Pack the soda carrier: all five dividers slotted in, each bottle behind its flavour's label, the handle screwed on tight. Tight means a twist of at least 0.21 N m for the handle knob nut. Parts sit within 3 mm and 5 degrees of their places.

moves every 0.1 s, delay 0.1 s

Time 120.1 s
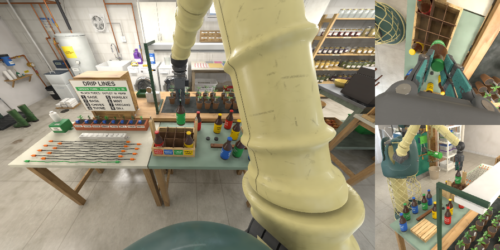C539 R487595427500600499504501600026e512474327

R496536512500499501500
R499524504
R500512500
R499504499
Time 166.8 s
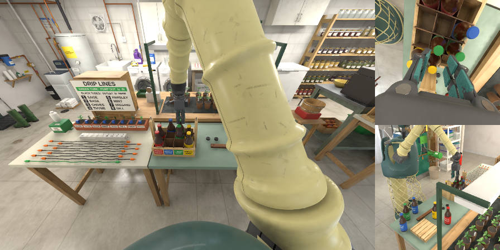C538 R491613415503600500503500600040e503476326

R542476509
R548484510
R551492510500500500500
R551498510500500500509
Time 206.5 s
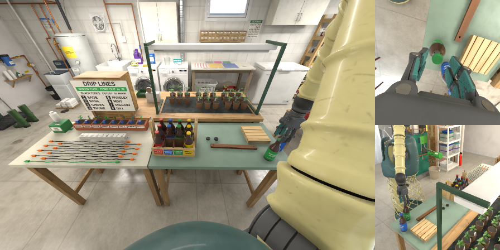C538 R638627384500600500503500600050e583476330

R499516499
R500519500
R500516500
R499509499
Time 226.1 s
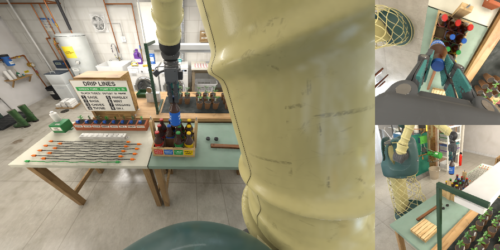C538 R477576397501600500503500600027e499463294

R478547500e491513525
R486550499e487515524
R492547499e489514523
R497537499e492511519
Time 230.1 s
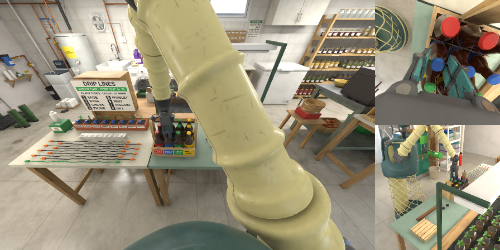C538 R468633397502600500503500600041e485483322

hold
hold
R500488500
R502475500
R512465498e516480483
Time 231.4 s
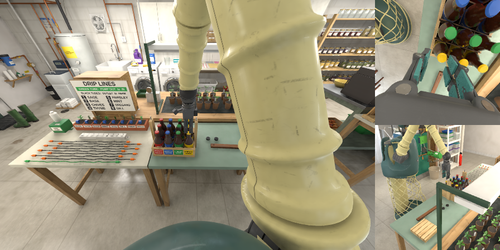C538 R506620392501600500504500600046e511468317

R550516499
R550517504
R548517509
R548517512500501500500
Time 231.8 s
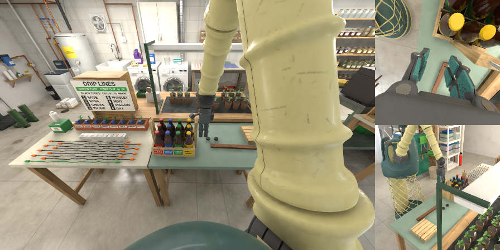C538 R527627394501600500504500600046e525470326

R549518513
R549518513
R549518511e534513522
R547519511e534514521
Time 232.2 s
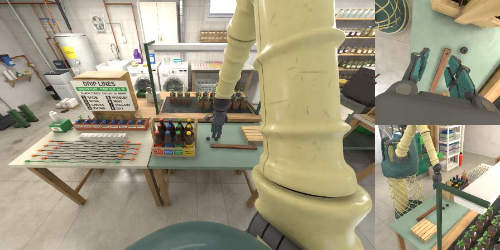C538 R551636400500600500505500600046e541475337

R546521511e532516521
R546523512e532519521
R544524512e532520521
R542527512500501500500e532523521
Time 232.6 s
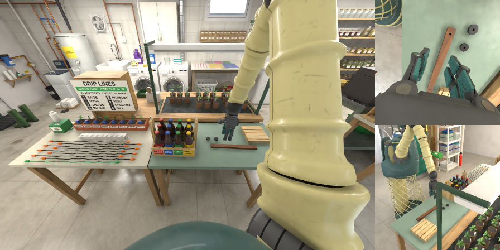C538 R571647405500600500505500600046e556483346

R540531510e531526522
R534536508e528529523
R525538506e522530523
R514532503e513525518
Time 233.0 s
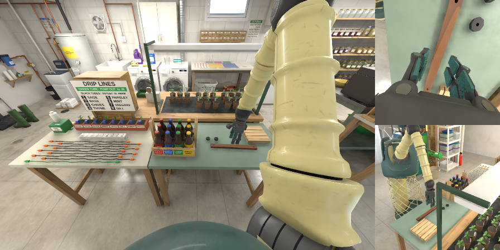C538 R583660408500600499506501600046e568495356

R504522500e506517512
R499511499
R498505499
R499502499
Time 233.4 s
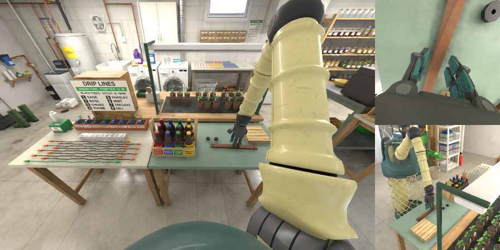C538 R585667408500600500506500600046e570500360

hold
hold
R499499500
hold
hold
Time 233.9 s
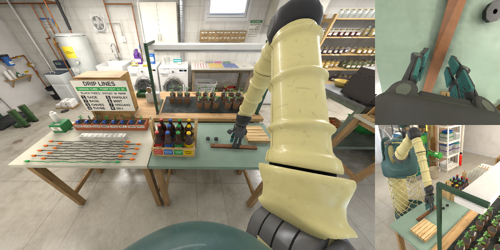C538 R585667408500600500506500600046e570500360

hold
R499499500
hold
hold
hold
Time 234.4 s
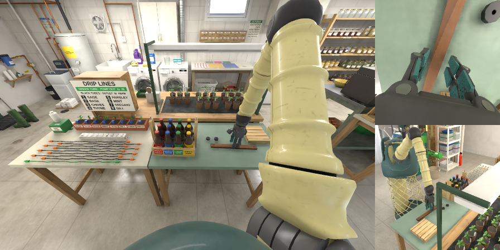C538 R585667409500600500506500600046e570500360

R499507499
R499513499
R500515500
R500513500
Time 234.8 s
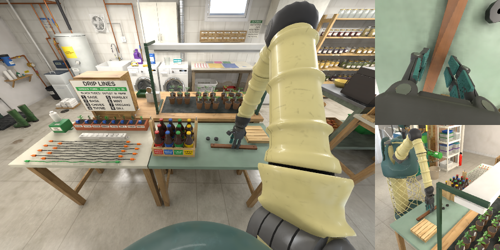C539 R585673408500600500506500600046e570504362

R499507499
hold
hold
R500499500500500500460
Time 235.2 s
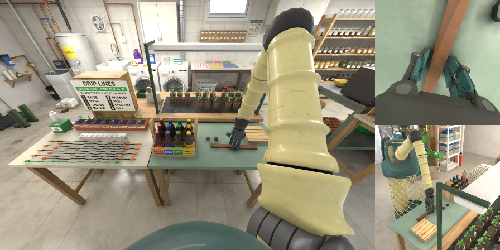C538 R584674408500600500506500600046e571505363

R500500500500500500460
R500500500500500500460
R500500499500500500471
hold
hold
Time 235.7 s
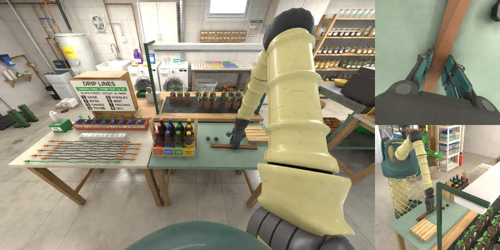C538 R585674408500600500506500600029e571505363

R499488500
R499474500
R499459499
R500450499
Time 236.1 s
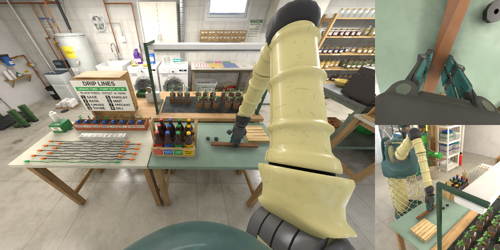C539 R584664408500600500506500600029e569498358

R500445500e493464470
R499445500e492465469
R496446500e488467469
R492446501e485469469
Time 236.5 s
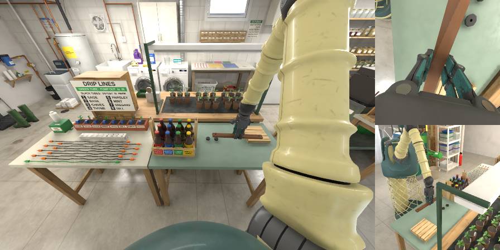C538 R583638408500600500506500600029e566483344

R486447502e482472469
R482448502e479474470
R476451502e477476472
R470455502500499500500e475480474
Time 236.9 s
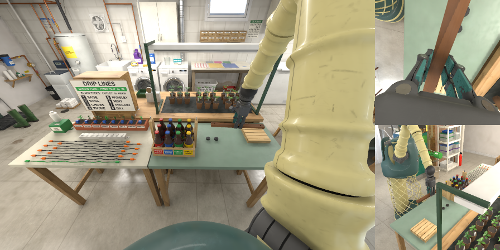C538 R575617409500600500506500600029e557472331

R463461504e472484478
R457467504e471488482
R452476504e470492487
R449483505e469495491
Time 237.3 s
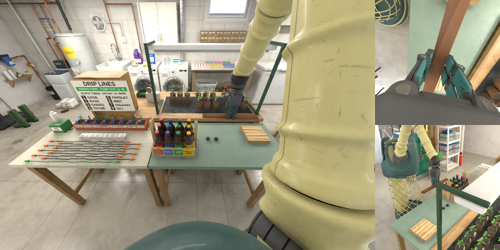C538 R559605411501600500505500600029e544466323

R447490504e469498494
R447494504e470501496
R447498504e470503498
R446499504e469504499
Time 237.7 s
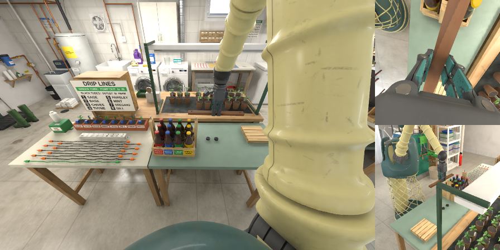C538 R536602413501600500505500600029e530466321

R445499503e470504498
R445498502e470504497
R446497501501499500500e471505496
R447496501
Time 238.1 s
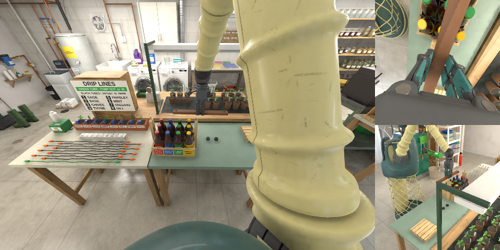C538 R512602414501600500504500600029e516468320

R447496501
R446496501
R448496501
R452495501
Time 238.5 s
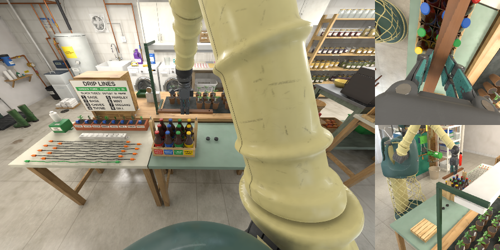C538 R487600414501600501504499600029e502471317

R461501501
R471509501
R484516501
R494517500
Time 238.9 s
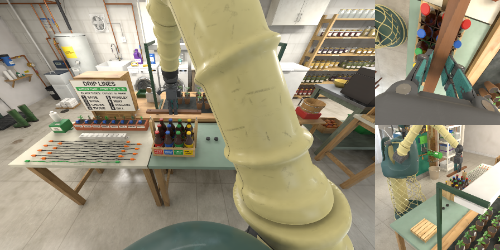C538 R476603414501600501504499600029e495475318

R500512499
R501506499
hold
hold
